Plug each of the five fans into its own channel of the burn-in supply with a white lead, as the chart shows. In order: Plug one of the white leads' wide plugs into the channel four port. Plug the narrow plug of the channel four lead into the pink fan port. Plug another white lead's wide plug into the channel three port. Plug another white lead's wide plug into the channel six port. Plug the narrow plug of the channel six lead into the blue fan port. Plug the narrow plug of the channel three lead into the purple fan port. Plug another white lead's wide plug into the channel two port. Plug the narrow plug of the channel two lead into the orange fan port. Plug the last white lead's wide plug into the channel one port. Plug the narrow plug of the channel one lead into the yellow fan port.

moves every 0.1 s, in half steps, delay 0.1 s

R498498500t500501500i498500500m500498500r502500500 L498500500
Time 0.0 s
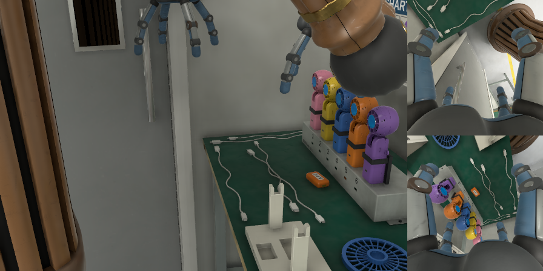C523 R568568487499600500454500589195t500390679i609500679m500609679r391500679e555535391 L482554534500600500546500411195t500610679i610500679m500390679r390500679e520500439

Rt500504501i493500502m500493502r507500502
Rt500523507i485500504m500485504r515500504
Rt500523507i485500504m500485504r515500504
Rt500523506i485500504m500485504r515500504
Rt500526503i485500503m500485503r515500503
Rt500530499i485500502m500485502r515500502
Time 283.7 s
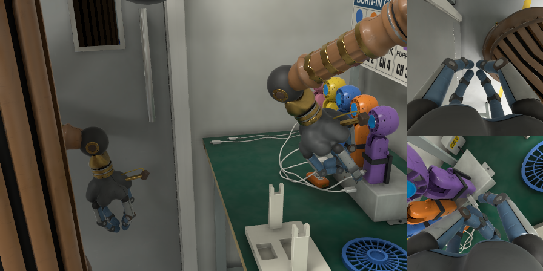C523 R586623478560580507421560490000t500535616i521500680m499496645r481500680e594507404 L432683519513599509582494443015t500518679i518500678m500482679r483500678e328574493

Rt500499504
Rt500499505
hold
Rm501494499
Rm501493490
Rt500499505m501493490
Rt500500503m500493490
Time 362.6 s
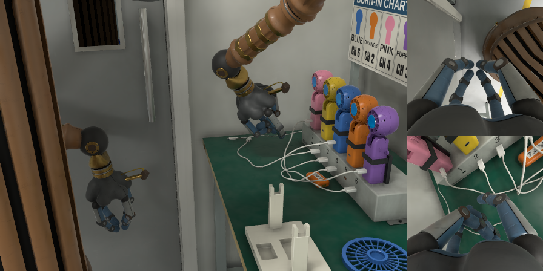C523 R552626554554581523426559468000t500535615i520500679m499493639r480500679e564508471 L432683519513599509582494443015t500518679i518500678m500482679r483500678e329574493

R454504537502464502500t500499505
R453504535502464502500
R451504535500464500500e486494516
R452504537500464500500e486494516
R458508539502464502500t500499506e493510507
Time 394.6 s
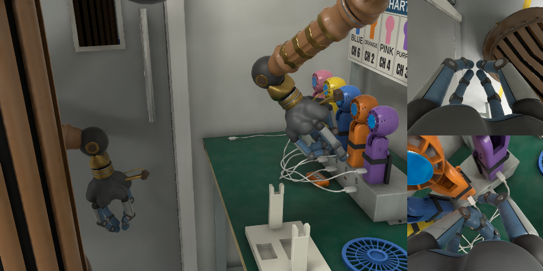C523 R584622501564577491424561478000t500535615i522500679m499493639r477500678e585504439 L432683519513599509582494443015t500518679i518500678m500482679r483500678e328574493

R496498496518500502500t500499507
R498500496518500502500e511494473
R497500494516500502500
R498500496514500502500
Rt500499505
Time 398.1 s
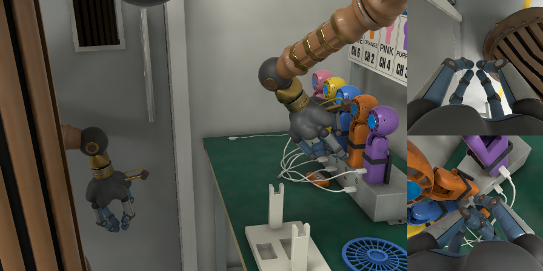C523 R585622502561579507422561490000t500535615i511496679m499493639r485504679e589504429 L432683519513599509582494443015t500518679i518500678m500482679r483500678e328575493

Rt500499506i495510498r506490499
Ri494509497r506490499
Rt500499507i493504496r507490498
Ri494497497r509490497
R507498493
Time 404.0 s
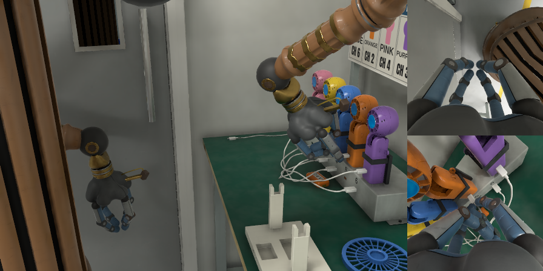C523 R583622501561579507422562490000t500535615i511502680m499493639r490501680e589504429 L432683519513599509582494443015t500518679i518500678m500482679r483500678e328575493

R510498497
R514496497
R514496497502500498500
R516498498
hold
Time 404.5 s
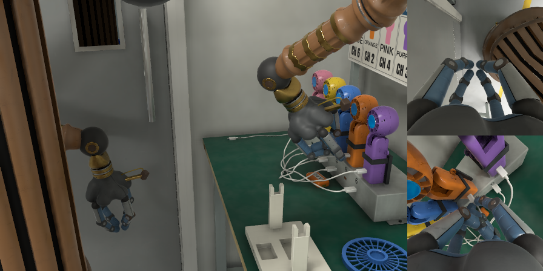C523 R584622501561579507422561490000t500535615i511499680m499493640r490499680e589504428 L432683519513599509582494443015t500518679i518500678m500482679r483500678e328575494

Ri498500498r500500499
Rr497500500
Rr495499501
Ri495495497r497495500
Rt500499505i494491497r500491499
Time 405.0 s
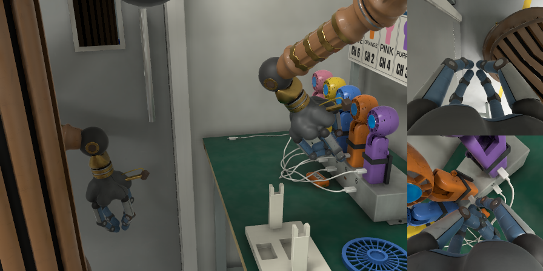C523 R585622501561579507422562490000t500535615i511504679m499493639r488504680e589504428 L432683519513599509582494443015t500518679i518500678m500482679r483500678e328575494

R500498498t500499504r506490496
R494498497
R490498497
R490498497
Rt500500507i500502500r507510498
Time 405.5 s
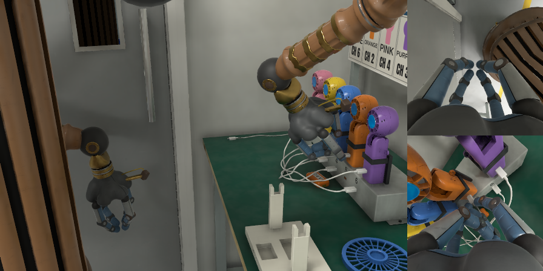C523 R584622500562578507422562490000t500535614i510498679m499492639r484493680e589504428 L432683519513599509582494443015t500518679i518500678m500482679r483500678e328575494

Ri499506500r506510499
Ri499509500r506510499
Ri498505500r506509498
Rt500499505i498500499r507506497
Ri498497499r507502497
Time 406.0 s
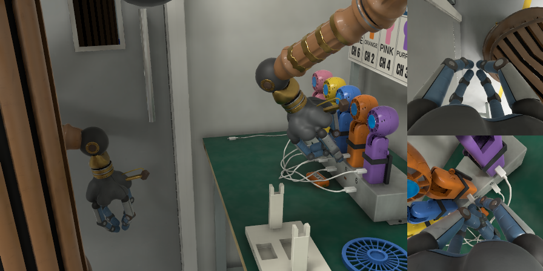C523 R583622500562578507422562490000t500535615i511503680m499493640r489504680e589504428 L432683519513599509582494443015t500518679i518500678m500482679r483500678e328575493

R496500498r506494497
Ri498498499r504490497
Rt500499506r500490499
Rt500499507i497500498r496490500
Ri495501496r495491500
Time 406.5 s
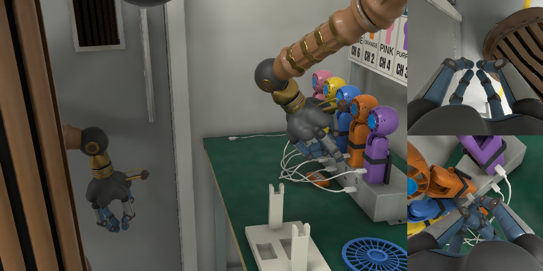C523 R582622501562578507422562490000t500535615i512499680m499493639r492500678e589505429 L432683519513599509582494443015t500518679i518500678m500482679r483500678e328575493

Ri496501498r495496501
Ri499501499r497502501
Rt500499505r499508502
Rt500499504i506500501r494501501
Ri506500501r494498501
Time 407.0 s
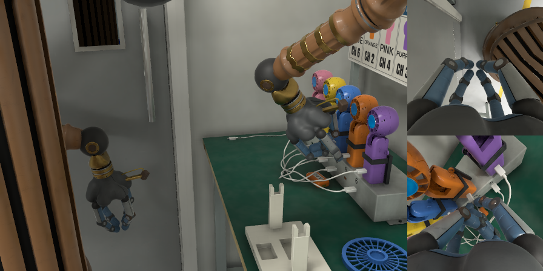C523 R583622500562578507422562490000t500535615i510500679m499493640r487497679e589505429 L432683519513599509582494443015t500518679i518500678m500482679r483500678e328575493

Rt500499505i506500501r494496500
Rt500499506i506500501r495500500
Rt500500507i506500500r498503499
Ri504500500r500504499
hold
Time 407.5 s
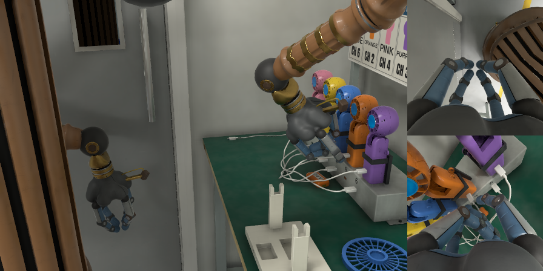C523 R583622500562578507422562490000t500535615i518500679m499492639r480497679e589505429 L432683519513599509582494443015t500518679i518500678m500482679r483500678e328575493

Rr500502500
Rt500499505
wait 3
Rt500499506
R500498498t500499507
hold
hold
R490482497500500504500
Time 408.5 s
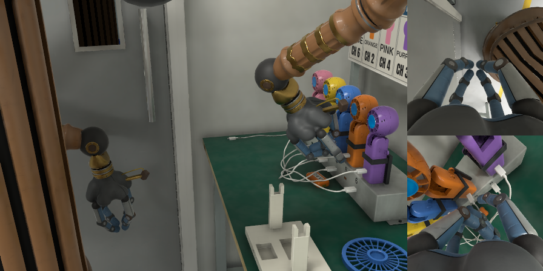C523 R583622501562578507422562490000t500535615i520500679m499493639r480500679e589505429 L432683519513599509582494443015t500518679i518500678m500482679r483500678e328575493

R479466494499500506500t500499505
R471464493499500506500t500499504
R463466494e500476502
R450466501500496502500t500499505e494478519
R435470517498488502500t500499506
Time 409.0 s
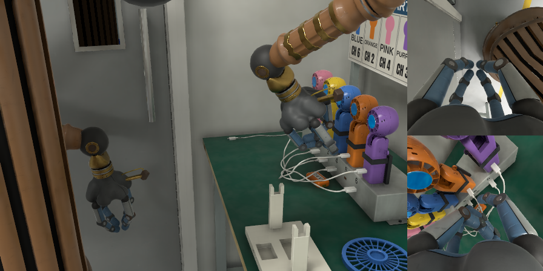C523 R577615500559581507420559490000t500535614i520500679m499493639r480500679e589500428 L432683519513599509582494443015t500518679i518500678m500482679r483500678e328575493

R430484542498478502500t500500507
R430498564498468504500
R431504572498464504500
R433504573498462504500e476494555
R433504573498462504500t500499505
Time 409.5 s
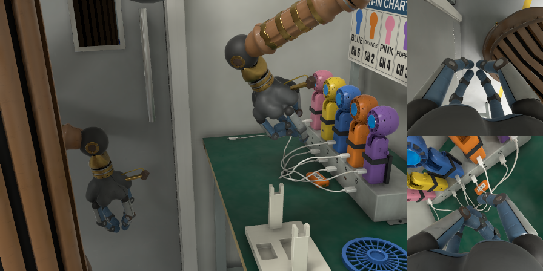C523 R558612513553583519423556470000t500535615i520500679m499493639r480500679e585498440 L432683519513599509582494443015t500518679i518500678m500482679r483500678e329574493

R433504571498462504500
R437508573498460504500
R442512577501458506500
R448518580500458504500t500499506e478504537
R454522581500456504500t500499507e474500539 Le498508500
